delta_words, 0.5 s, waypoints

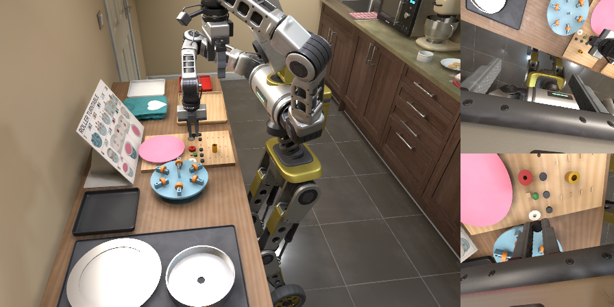R -147 772 1155, 0 100 1, 99 0 12, 15. L -39 373 895, 0 100 0, -27 0 96, 110. Base. Camera 921, 0 60 80, 100 0 0

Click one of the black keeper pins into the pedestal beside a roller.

R left 29 near 197 tipaway 0 close 15 L right 0 B500500500
